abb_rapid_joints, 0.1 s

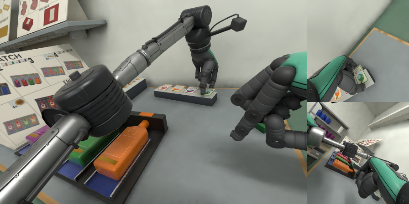R joints 170 57 -128 133 9 15 108, 421 30 124, 13 63 -77, 16 75 64, 0, tips 21 44 80, 18 47 124, 6 44 75, -10 40 67, -22 39 60. L joints 124 10 -79 35 83 -90 12, 726 118 45, -33 7 -94, -92 20 33, 32, tips 15 -14 124, 15 -79 125, 7 -43 74, -10 -40 66, -21 -39 59. Torso joints 79. Base. Head 29 7. Camera 254 44 254, 76 47 -44, 44 -88 -18
T_ROB_R: MoveAbsJ [169.6,57.3,-127.9,133.1,9.1,15.2,108.2], vmax, fine, tool0;
T_ROB_R: g_MoveTo 0.0;
T_ROB_R: Set_thumb [20.7,44.1,80.5];
T_ROB_R: Set_index [17.6,47.4,124.4];
T_ROB_R: Set_middle [6.2,43.7,74.6];
T_ROB_R: Set_ring [-9.6,40.2,66.5];
T_ROB_R: Set_little [-22.2,38.8,59.5];
T_ROB_L: MoveAbsJ [124.3,10.3,-79.1,34.6,82.5,-90.4,11.9], vmax, fine, tool0;
T_ROB_L: g_MoveTo 31.8;
T_ROB_L: Set_thumb [14.7,-14.5,124.5];
T_ROB_L: Set_index [15.0,-79.2,125.3];
T_ROB_L: Set_middle [6.7,-43.3,74.2];
T_ROB_L: Set_ring [-9.6,-40.0,66.0];
T_ROB_L: Set_little [-21.3,-39.2,59.4];
Set_torso [78.7];
Set_base [0.0,0.0,0.0];
Set_head [28.6,7.0];

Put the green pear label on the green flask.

T_ROB_R: Set_thumb [21.2,44.9,80.9];
T_ROB_R: Set_index [17.3,47.9,124.2];
T_ROB_R: Set_middle [6.0,43.1,74.6];
T_ROB_R: Set_ring [-9.6,40.0,67.3];
T_ROB_R: Set_little [-22.1,38.9,59.6];
T_ROB_L: MoveAbsJ [124.3,10.7,-79.0,35.3,82.5,-90.6,12.2], vmax, fine, tool0;
T_ROB_L: g_MoveTo 31.4;
T_ROB_L: Set_thumb [14.8,-14.5,124.5];
T_ROB_L: Set_index [15.3,-78.9,125.2];
T_ROB_L: Set_middle [6.7,-43.2,74.3];
T_ROB_L: Set_ring [-9.7,-40.2,65.4];
T_ROB_L: Set_little [-21.1,-39.4,58.7];
